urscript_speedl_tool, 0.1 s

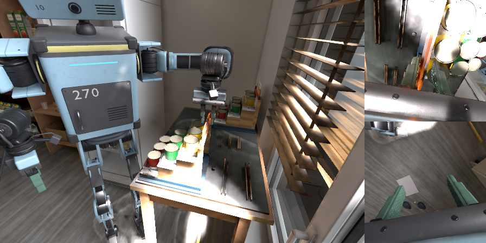R -460 443 423, 0 100 0, 69 0 -73, 77. L 100 307 599, 0 100 2, -96 0 27, 24. Base. Camera 551, 1 46 89, 100 -2 0

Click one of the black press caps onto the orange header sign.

speedl(in_tool([0.000, 0.000, 0.000, 0.00, 0.00, 0.00]), a=5) # right
rq_move(77) # right
speedl(in_tool([-0.002, -0.008, -0.128, -0.06, -0.01, 0.13]), a=5) # left
rq_move(199) # left
set_base([0.000, 0.000, 0.00])
